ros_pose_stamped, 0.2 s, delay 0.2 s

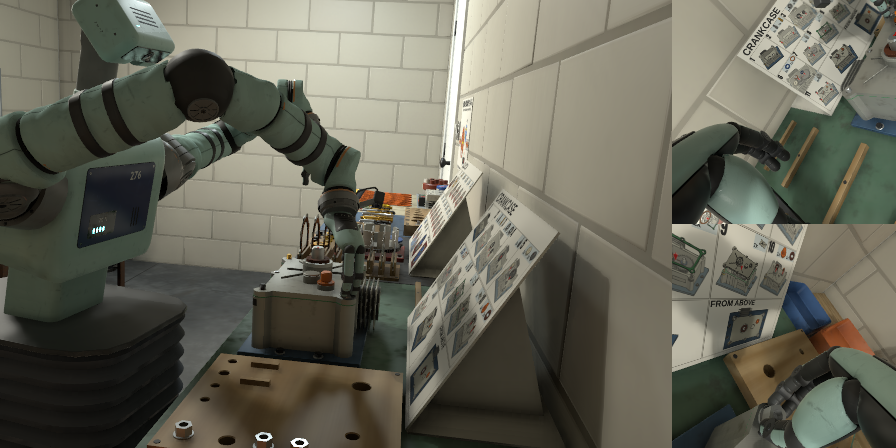R 530 -10 980, 0 0 -100, 45 -90 0, 11, tips 13 28 104, 18 51 105, 4 52 106. L 365 361 1093, 0 0 -100, -98 19 -1, 66, tips 13 0 105, 20 -79 106, 5 -78 105. Camera 741 -872 1241, -26 95 -18, 96 28 6
right_pose: {position: {x: 0.5302, y: -0.0104, z: 0.9800}, orientation: {x: 0.973, y: 0.229, z: -0.001, w: 0.002}}
right_gripper: {position: 0.0109}
right_thumb: {thumb_x: 0.0133, thumb_y: 0.0277, thumb_z: 0.1040}
right_index: {index_x: 0.0179, index_y: 0.0506, index_z: 0.1052}
right_middle: {middle_x: 0.0035, middle_y: 0.0519, middle_z: 0.1056}
left_pose: {position: {x: 0.3651, y: 0.3614, z: 1.0926}, orientation: {x: -0.635, y: 0.773, z: -0.002, w: 0.001}}
left_gripper: {position: 0.0661}
left_thumb: {thumb_x: 0.0128, thumb_y: 0.0000, thumb_z: 0.1047}
left_index: {index_x: 0.0199, index_y: -0.0788, index_z: 0.1057}
left_middle: {middle_x: 0.0051, middle_y: -0.0785, middle_z: 0.1051}

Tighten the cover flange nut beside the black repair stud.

right_pose: {position: {x: 0.5284, y: -0.0098, z: 0.9805}, orientation: {x: 0.968, y: 0.252, z: -0.001, w: 0.002}}
right_gripper: {position: 0.0125}
right_thumb: {thumb_x: 0.0132, thumb_y: 0.0266, thumb_z: 0.1041}
right_index: {index_x: 0.0182, index_y: 0.0521, index_z: 0.1051}
right_middle: {middle_x: 0.0034, middle_y: 0.0535, middle_z: 0.1056}
left_pose: {position: {x: 0.3648, y: 0.3613, z: 1.0927}, orientation: {x: -0.635, y: 0.773, z: -0.002, w: 0.001}}
left_gripper: {position: 0.0662}
left_thumb: {thumb_x: 0.0130, thumb_y: 0.0005, thumb_z: 0.1048}
left_index: {index_x: 0.0199, index_y: -0.0789, index_z: 0.1057}
left_middle: {middle_x: 0.0059, middle_y: -0.0786, middle_z: 0.1052}
